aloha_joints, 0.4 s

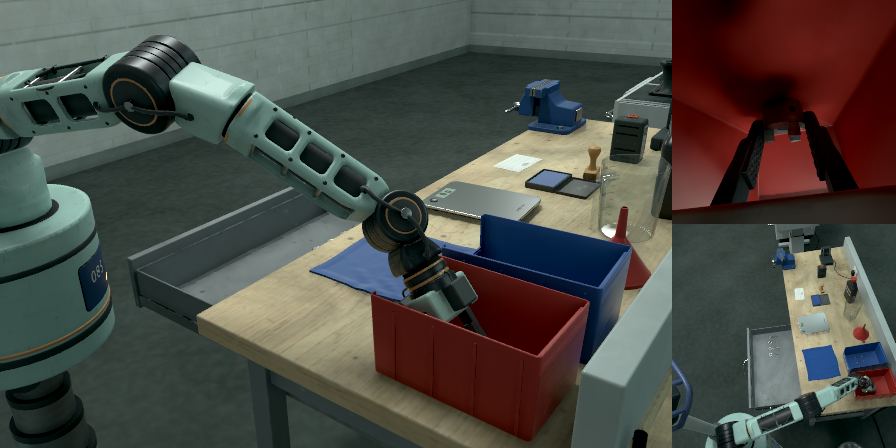R joints 35 73 18 55 -66 27 -113, 773 -436 171, 43 -47 -77, 74 67 0, 38. Torso joints 230. Camera 529 -1110 701, 8 91 -41, 99 -10 -4
[0.606, 1.270, 0.308, 0.955, -1.156, 0.472, -1.976, 0.47, 0.230]

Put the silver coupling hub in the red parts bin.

[0.605, 1.272, 0.308, 0.953, -1.156, 0.472, -1.975, 0.67, 0.230]
